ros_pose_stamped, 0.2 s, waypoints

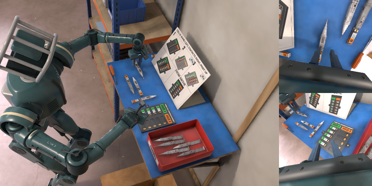R 540 77 134, 19 73 -66, 97 -26 0, 35. L 441 496 56, -1 0 -100, -85 -53 0, 30. Base. Camera 614 -767 1378, -7 61 -79, 98 18 6
right_pose: {position: {x: 0.5396, y: 0.0766, z: 0.1341}, orientation: {x: -0.722, y: -0.554, z: -0.328, w: 0.253}}
right_gripper: {position: 0.0354}
left_pose: {position: {x: 0.4407, y: 0.4961, z: 0.0563}, orientation: {x: -0.875, y: 0.483, z: 0.003, w: 0.000}}
left_gripper: {position: 0.0305}
base: {forward: 0.0000, left: 0.0000, turn_left: 0.000}

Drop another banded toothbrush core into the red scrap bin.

right_pose: {position: {x: 0.5397, y: 0.0766, z: 0.1331}, orientation: {x: -0.722, y: -0.554, z: -0.328, w: 0.252}}
left_pose: {position: {x: 0.4318, y: 0.5234, z: 0.0543}, orientation: {x: -0.876, y: 0.483, z: 0.000, w: 0.002}}
base: {forward: 0.0000, left: 0.0002, turn_left: 0.000}
